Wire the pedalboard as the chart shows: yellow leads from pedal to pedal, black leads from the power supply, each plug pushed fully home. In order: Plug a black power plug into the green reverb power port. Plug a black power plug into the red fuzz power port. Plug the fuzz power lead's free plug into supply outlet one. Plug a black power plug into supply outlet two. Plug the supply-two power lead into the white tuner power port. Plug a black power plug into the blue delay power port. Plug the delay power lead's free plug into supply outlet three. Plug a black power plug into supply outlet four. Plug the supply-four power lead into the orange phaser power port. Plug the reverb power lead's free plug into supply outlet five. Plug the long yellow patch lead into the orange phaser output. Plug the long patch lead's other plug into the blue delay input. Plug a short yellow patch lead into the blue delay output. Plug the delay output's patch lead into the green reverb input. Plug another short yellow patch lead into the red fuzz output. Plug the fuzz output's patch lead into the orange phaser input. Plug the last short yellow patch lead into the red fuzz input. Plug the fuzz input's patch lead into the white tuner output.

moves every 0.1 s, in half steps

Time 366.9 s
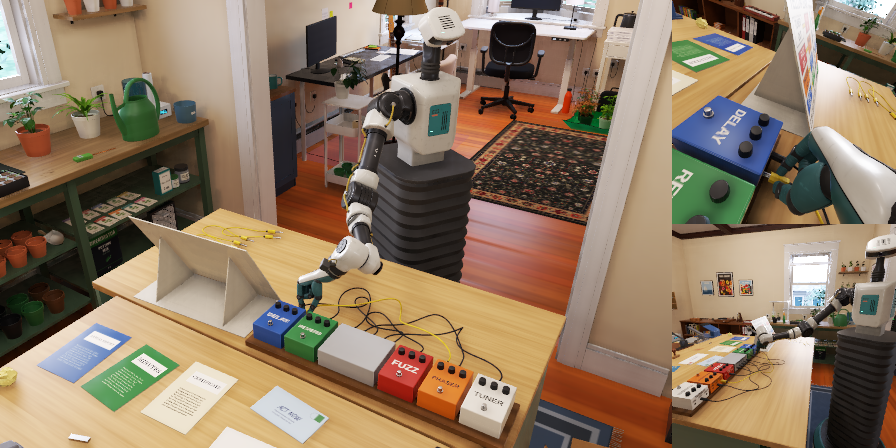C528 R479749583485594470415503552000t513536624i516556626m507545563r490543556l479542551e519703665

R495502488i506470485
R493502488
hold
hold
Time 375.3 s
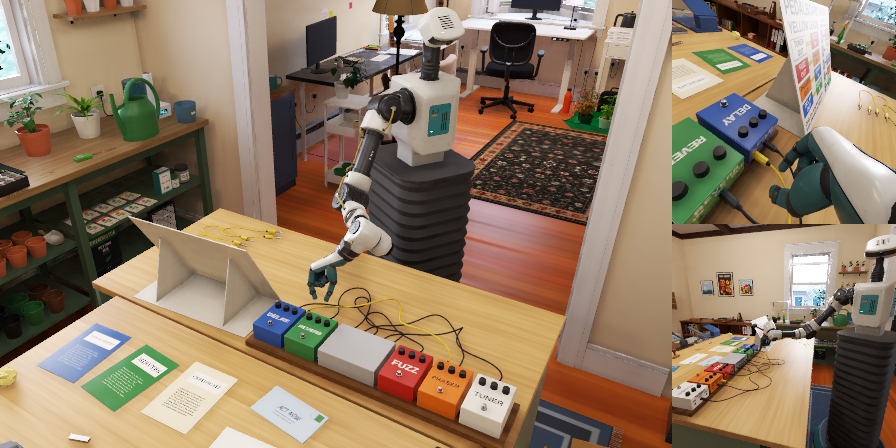C528 R491740588492594466405503530009t515530625i516564626m506543573r490541565l479539559e513709676

R551484503500464500500
R551484503498462499500
R549484502498462499500
R549486502498462499500
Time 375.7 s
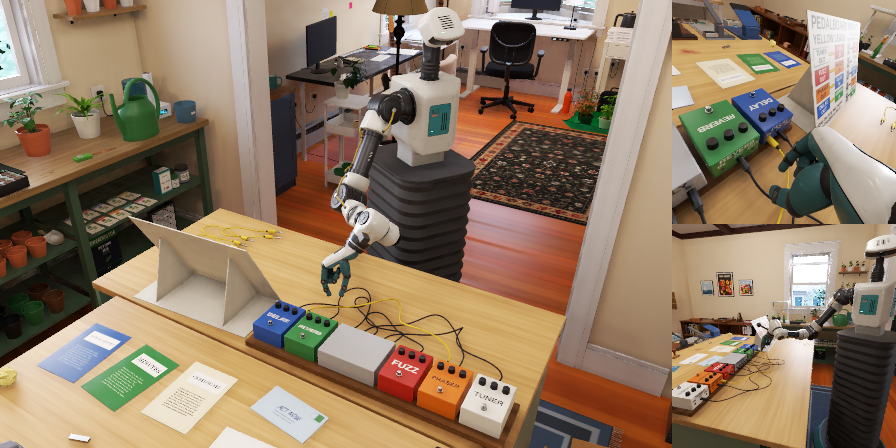C528 R501737588501593464400503505009t515530625i516564626m506543574r490540566l479539559e511712681

R549488504500464500500
R548492506500464500500
R546498508498462501500
R541504510498462501500
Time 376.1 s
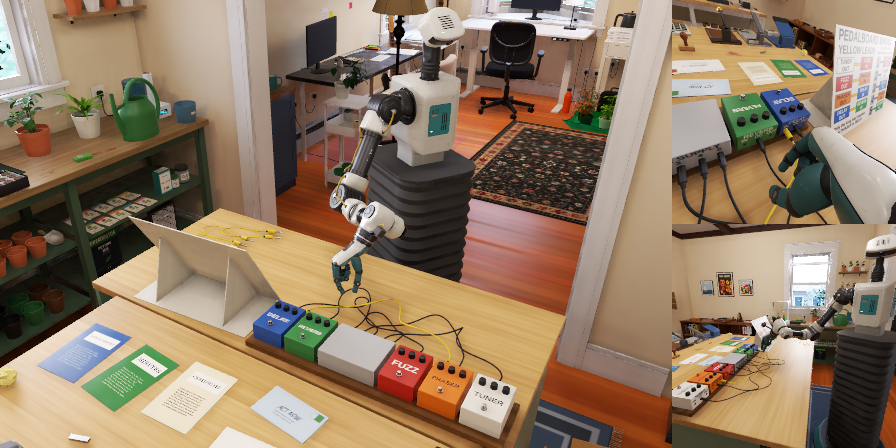C528 R510736589510593465402503480009t515530625i516564626m506543574r490540566l479539559e510714686

R538508512498462499500
R538508512498462499500
R540510512500462500500
R540510512500462500500
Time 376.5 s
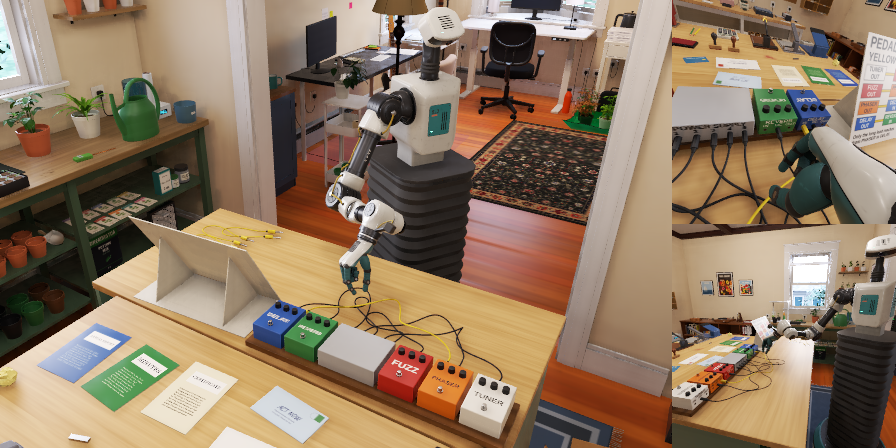C528 R518737591518593468410502456009t515530625i516564626m506543574r490540566l479539559e507716691

R541510510498464499500
R539512510498464499500
R541512510498462499500
R538510512500462500500
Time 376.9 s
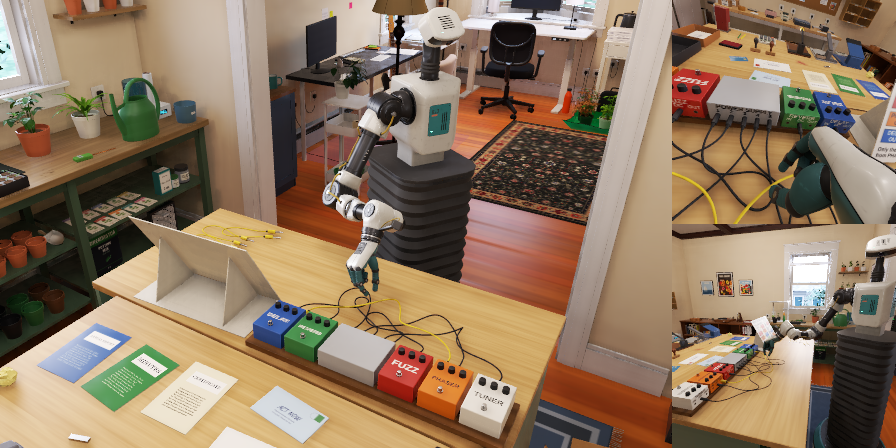C528 R526739594526593473425502434009t515530625i516564626m506543574r490540566l479539559e504716696

R540510512498462499500
R539510510498464499500
R541510510498462501500
R541508510499462502500
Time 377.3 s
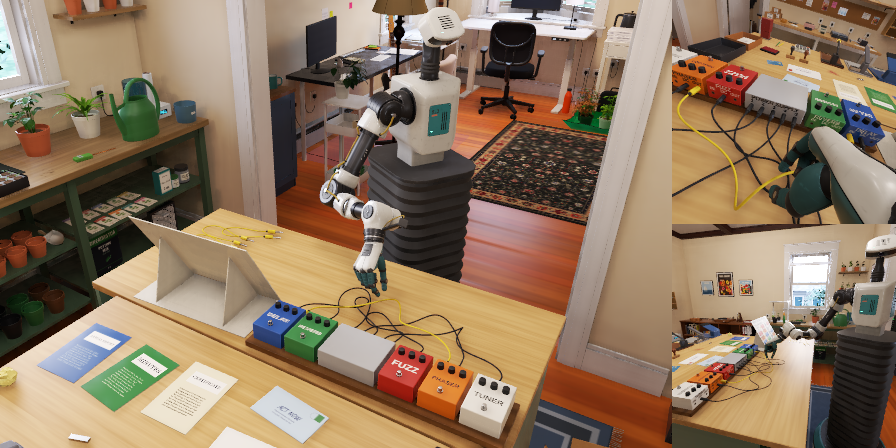C528 R532741595531593478441501419009t515530625i516564626m506543574r490540566l479539559e502716699

R541510510500462500500
R541510508498462499500
R541510508498462499500
R539510508498464499500
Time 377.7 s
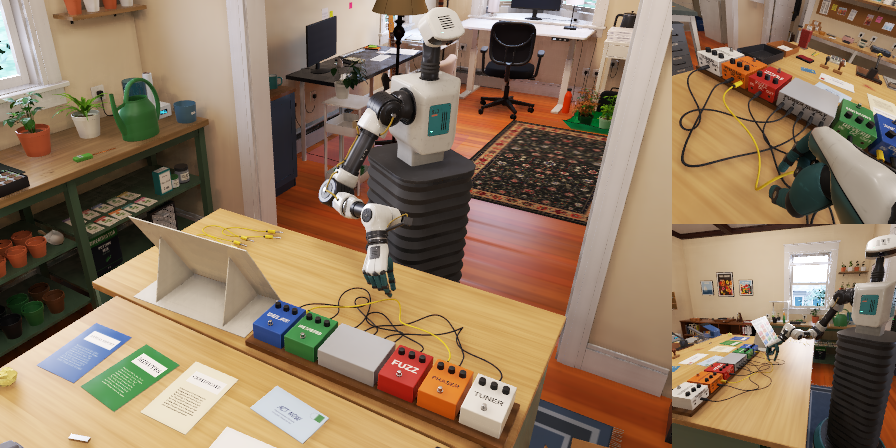C528 R541743598535593488466500406009t515530625i516564626m506543574r490540566l479539559e501716700

R535508508500468500500
R527508506500476500500
R519504506500484500500
R511504503500490500500
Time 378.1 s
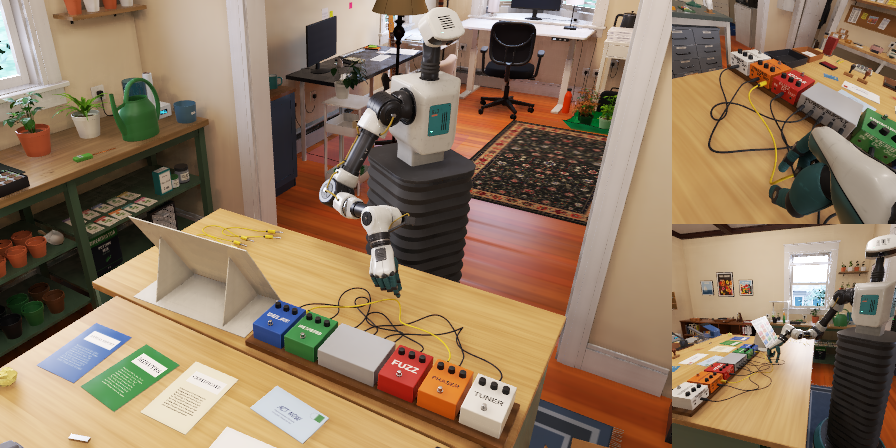C528 R545744599537593493480500402009t515530625i516564626m506543574r490540566l479539559e501716700

hold
hold
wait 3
R504502499
hold
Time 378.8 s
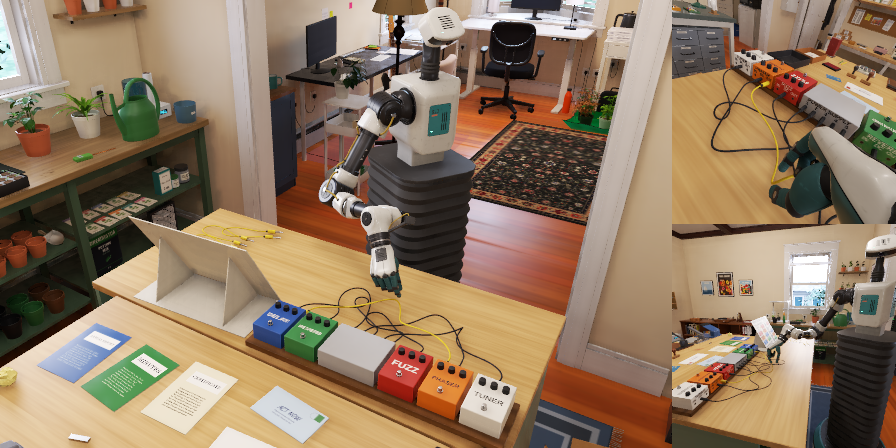C528 R546744599537593494482500402009t515530625i516564626m506543574r490540566l479539559e501716700

hold
R502502501
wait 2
B499499499
B495496496
